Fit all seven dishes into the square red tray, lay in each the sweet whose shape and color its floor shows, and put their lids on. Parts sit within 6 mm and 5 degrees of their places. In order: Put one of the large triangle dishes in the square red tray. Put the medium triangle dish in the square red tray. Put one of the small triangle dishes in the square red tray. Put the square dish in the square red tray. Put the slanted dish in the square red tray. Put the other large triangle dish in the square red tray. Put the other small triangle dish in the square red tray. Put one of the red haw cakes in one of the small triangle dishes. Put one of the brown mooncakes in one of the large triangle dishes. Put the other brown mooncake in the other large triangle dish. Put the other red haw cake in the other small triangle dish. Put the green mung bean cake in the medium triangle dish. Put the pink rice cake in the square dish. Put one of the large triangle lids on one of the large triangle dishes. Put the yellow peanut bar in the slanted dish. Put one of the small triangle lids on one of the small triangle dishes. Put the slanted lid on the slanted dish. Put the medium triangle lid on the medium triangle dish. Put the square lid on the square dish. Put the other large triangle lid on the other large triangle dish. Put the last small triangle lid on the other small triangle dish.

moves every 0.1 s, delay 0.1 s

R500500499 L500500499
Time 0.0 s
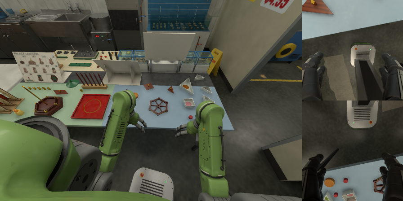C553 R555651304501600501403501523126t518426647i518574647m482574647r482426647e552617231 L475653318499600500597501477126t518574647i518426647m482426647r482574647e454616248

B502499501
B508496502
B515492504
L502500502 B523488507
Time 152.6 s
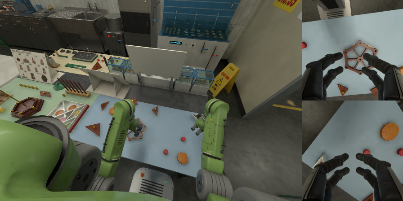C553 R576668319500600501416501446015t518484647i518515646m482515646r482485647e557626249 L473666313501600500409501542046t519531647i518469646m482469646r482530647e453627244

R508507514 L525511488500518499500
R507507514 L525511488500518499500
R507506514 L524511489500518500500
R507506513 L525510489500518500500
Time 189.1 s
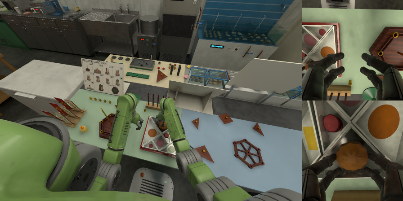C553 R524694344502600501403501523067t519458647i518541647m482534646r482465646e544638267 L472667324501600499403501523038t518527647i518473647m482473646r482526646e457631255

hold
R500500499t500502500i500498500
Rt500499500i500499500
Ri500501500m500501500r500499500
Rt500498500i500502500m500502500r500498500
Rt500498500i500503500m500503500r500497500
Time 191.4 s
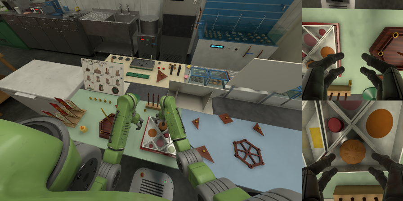C553 R524686343502600501403501523078t519454647i518549646m482545646r482455646e544636267 L472667324501600499403501523038t518527647i518473647m482473646r482526646e457631255

R504479494500495500500
R506487490499490500500
R508493488499486500500
R509496487500483500500
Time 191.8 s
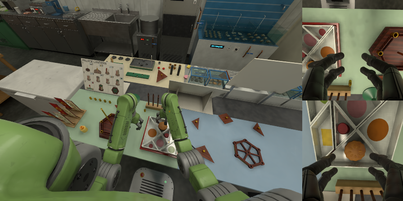C553 R526680340501600501401501510075t519454647i518546646m482545646r482455646e545636265 L472667324501600499403501523038t518527647i518473647m482473646r482526646e457631255

R510498485500482500500
R510498484500482499500
R511498484500482499500
R511498484499482500500
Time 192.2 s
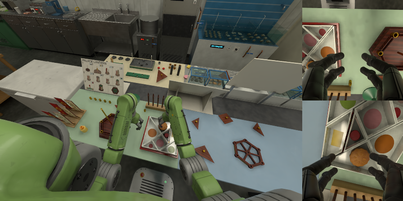C553 R530679334501600502401502484075t519454647i518546646m482545646r482455646e547637259 L472667324501600499403501523038t518527647i518473647m482473646r482526646e457631255

R510498484499482500500
R510497484500482500500
R511498484500482500500
R511498483499482499500
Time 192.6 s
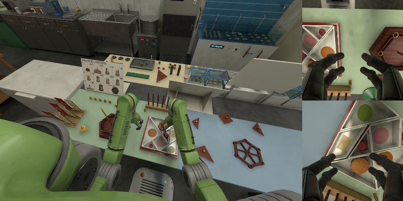C553 R534678327500600502409501458075t519454647i518546646m482545646r482455646e549637253 L472667324501600499403501523038t518527647i518473647m482473646r482526646e457631255

R511498483499482499500
R511497483500482500500
R511498483500482500500
R510498483500482500500
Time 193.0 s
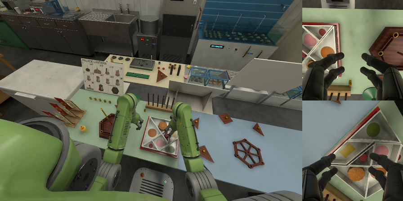C553 R539677319500600502423501436075t519454647i518546646m482545646r482455646e550636246 L472667324501600499403501523038t518527647i518473647m482473646r482526646e457631255

R510498484500482500500
R510498484499482500500
R510498484499482499500
R510497484500482499500
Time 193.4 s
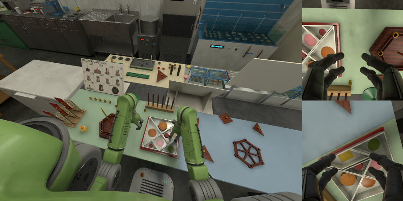C553 R543676312500600501443501418075t519454647i518546646m482545646r482455646e552635239 L472667324501600499403501523038t518527647i518473647m482473646r482526646e456631255

R511497483500482500500
R510497483500482500500
R509498485500484500500
R508499487500486500500
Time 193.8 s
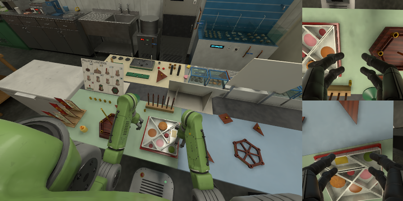C553 R547675306499600502466501406075t519454647i518546646m482545646r482455646e552633232 L472667325501600499403501523038t518527647i518473647m482473646r482526646e456631255

R506499490500489500500 L500499499
R504499493499493499500
hold
R500500499500499500500
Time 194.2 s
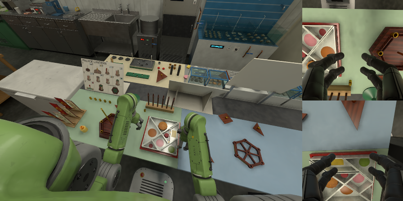C553 R549675303499600501477501403075t519454647i518546646m482545646r482455646e552632230 L472666325501600499403501523038t518527647i518473647m482473646r482526646e456631255

hold
hold
hold
B500498500
B500493500
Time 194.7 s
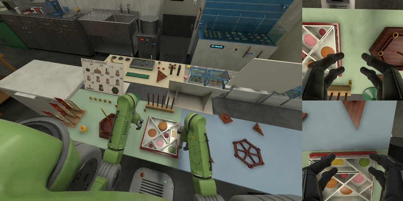C553 R549675303499600501477501403075t519454647i518546646m482545646r482455646e553632229 L472666324501600499403501523038t518527647i518473647m482473646r482526646e457631255

B499488500
B499483500
B498479500
B498474500
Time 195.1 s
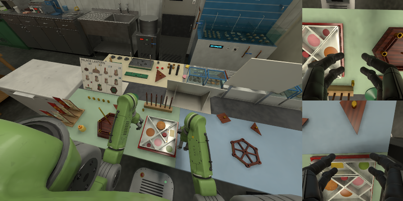C553 R550675303499600501477501403075t519454647i518546646m482545646r482455646e553632229 L473667324501600499403501523038t518527647i518473647m482473646r482526646e457631255

B498469500
B498465500
B498461500
B497457500
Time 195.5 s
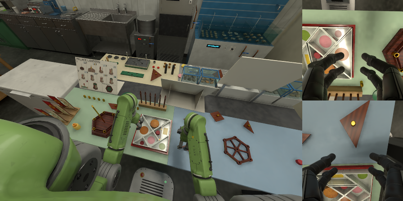C553 R550675303499600501477501403075t519454647i518546646m482545646r482455646e553632229 L472667324501600499403501523038t518527647i518473647m482473646r482526646e457631255

B497452501
B497449501
B496446500
B496443500
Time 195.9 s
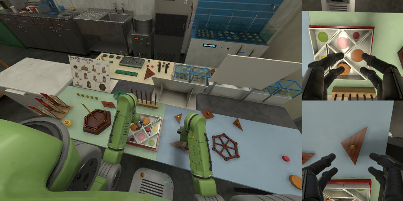C553 R550675303499600501477501403075t519454647i518546646m482545646r482455646e553632229 L472667324501600499403501523038t518527647i518473647m482473646r482526646e457631255

B496440500
B496437500
B496435500
B496433501
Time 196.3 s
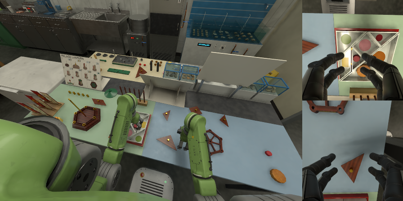C553 R550675303499600501477501403075t519454647i518546646m482545646r482455646e553632229 L472667324501600499403501523038t518527647i518473647m482473646r482526646e457631255

B495432501
B495430500
B495429500
B496428500
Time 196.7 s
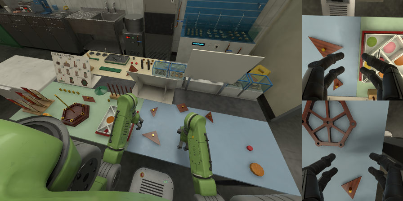C553 R550675303499600501477501403075t519454647i518546646m482545646r482455646e553632229 L472666324501600499403501523038t518527647i518473647m482473646r482526646e457631255

B496429500
B496429500
B495429501
B495430501
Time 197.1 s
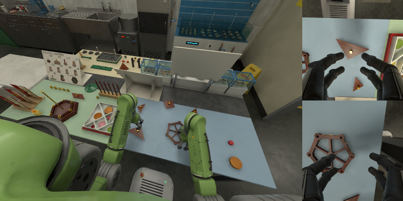C553 R549675303499600501477501403075t519454647i518546646m482545646r482455646e552632229 L472666324501600499403501523038t518527647i518473647m482473646r482526646e456631255

R500499498 B495431500
R500499498 B495433500
B496434500
B496436500
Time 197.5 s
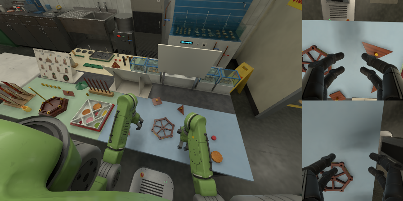C553 R549675303499600501477501403075t519454647i518546646m482545646r482455646e552632230 L472666325501600499403501523038t518527647i518473647m482473646r482526646e456631256

B496439500
B496442500
B497444500
B497447500
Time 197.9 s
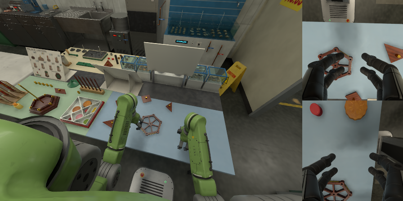C553 R549675303499600501477501403075t519454647i518546646m482545646r482455646e552632229 L472666325501600499403501523038t518527647i518473647m482473646r482526646e456631255

B497451501
B497456501
B497459500
B497463500
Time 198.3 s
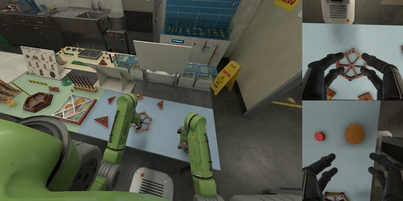C553 R549675303499600501477501403075t519454647i518546646m482545646r482455646e552632230 L472666325501600499403501523038t518527647i518473647m482473646r482526646e456631255

B498467500
B498473500
B498477500
B499482500
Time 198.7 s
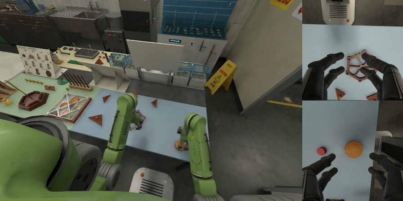C553 R549675303499600501477501403075t519454647i518546646m482545646r482455646e551632230 L472666325501600499403501523038t518527647i518473647m482473646r482526646e456631255

B500486500
B500491500
hold
hold
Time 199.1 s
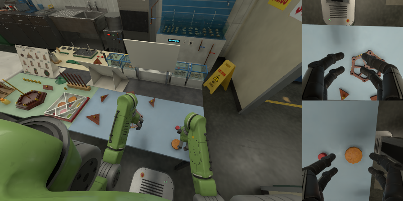C553 R549675303499600501477501403075t519454647i518546646m482545646r482455646e551632229 L472666325501600499403501523038t518527647i518473647m482473646r482526646e456631255

hold
hold
hold
hold
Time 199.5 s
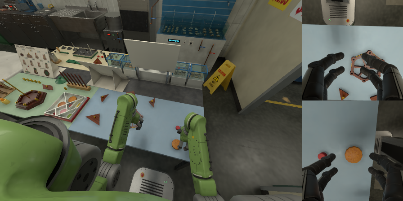C553 R550675303499600501477501403075t519454647i518546646m482545646r482455646e553632229 L472667324501600499403501523038t518527647i518473647m482473646r482526646e457631255

hold
R499503499t500495499i500505500m500505500r500494500
R496506500m500506500
R494511500t500495500
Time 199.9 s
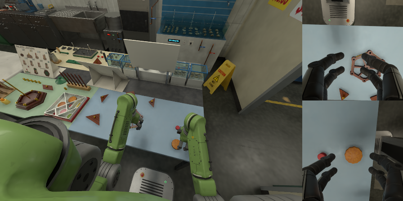C553 R549676303499600501477501403082t519451646i518549646m482549646r482451647e552633229 L472666325501600499403501523038t518527647i518473647m482473646r482526646e456631255

R492516500
R490521501
R489524501
R488525501
